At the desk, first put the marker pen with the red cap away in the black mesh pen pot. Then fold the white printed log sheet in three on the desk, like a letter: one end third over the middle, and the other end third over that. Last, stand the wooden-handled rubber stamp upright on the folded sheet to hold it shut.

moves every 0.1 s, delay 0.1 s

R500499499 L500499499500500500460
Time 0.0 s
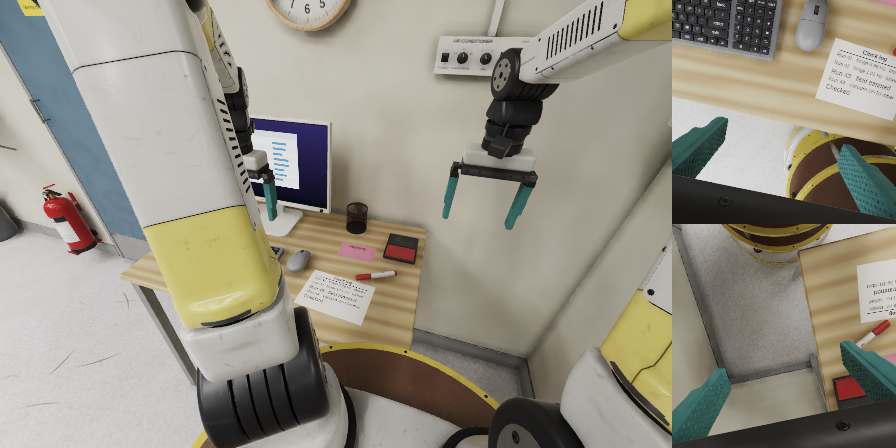C535 R574586373500600500405500532110e572488290 L450594393500600500595500468110e463488315

L503501499500498500460
L508505500499494499460
L514509502497490498500
L519512503497486497460
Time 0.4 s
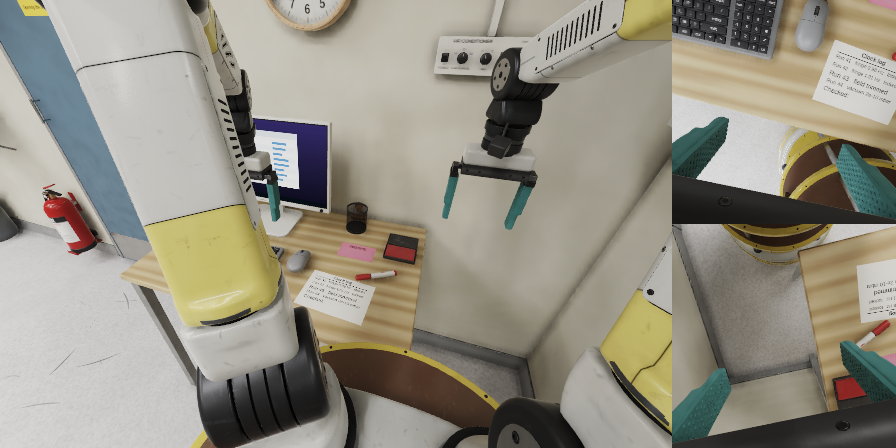C535 R574586374500600500405500532110e572488290 L452596394501600498596499474097e463488316

L522513504497484496469
L523513504496483496500
L523514504496483496500
L522514504496483497500
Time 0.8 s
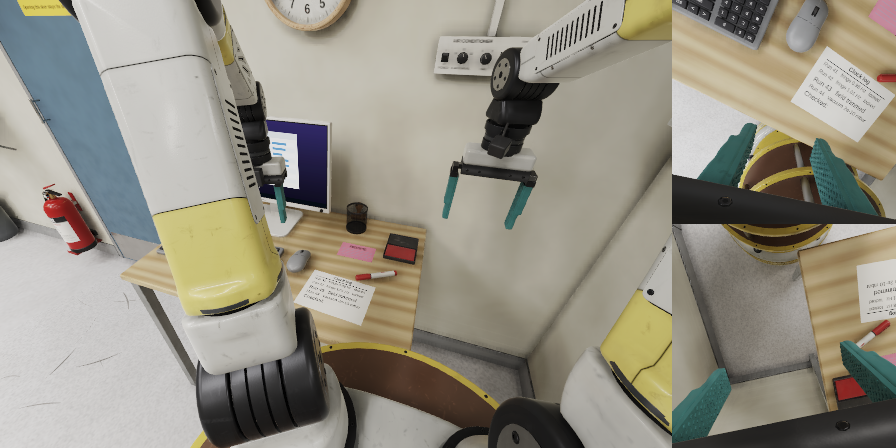C535 R574586374500600500405500532110e572488290 L462602396507600493600493498055e463490323

L522514503496483497500
L523514504496483496500
L523514504497483496500
L523514504497483496500
